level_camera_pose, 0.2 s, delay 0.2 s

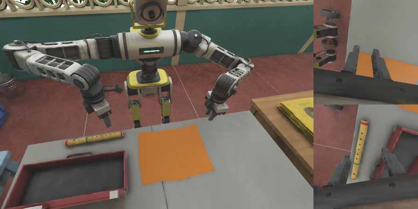R -202 470 336, 0 100 1, 61 0 -79, 62. L 274 560 425, 0 100 0, 18 0 -98, 26. Base. Camera 646, 1 75 66, 100 -2 0
R449617334500600501561500421062 L568640356500600500518500402026 B500500500

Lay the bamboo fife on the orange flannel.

R431632333500600500530500405052
